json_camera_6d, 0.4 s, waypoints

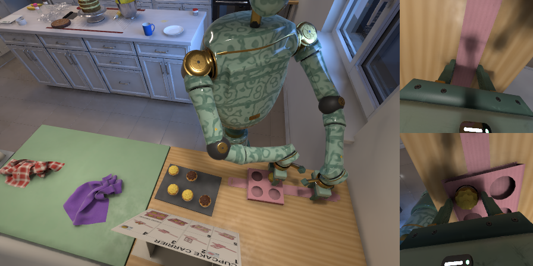R 362 214 956, 4 61 79, -18 78 -60, 66. L 533 283 929, 4 61 79, 16 -78 60, 49. Base. Camera 940, -4 -62 -79
{"right": {"position": [0.362, 0.214, 0.956], "rotation": [0.984, 0.111, -0.142, -0.175, 0.781, -0.599], "gripper": 0.066}, "left": {"position": [0.533, 0.283, 0.929], "rotation": [-0.985, -0.105, 0.134, 0.165, -0.782, 0.602], "gripper": 0.049}, "base": [0.000, 0.000, 0.000]}

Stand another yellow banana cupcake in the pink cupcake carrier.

{"right": {"position": [0.323, 0.194, 0.913], "rotation": [0.983, 0.109, -0.145, -0.175, 0.781, -0.600], "gripper": 0.070}, "left": {"position": [0.533, 0.283, 0.929], "rotation": [-0.985, -0.105, 0.134, 0.165, -0.781, 0.602], "gripper": 0.039}, "base": [0.000, 0.000, 0.000]}
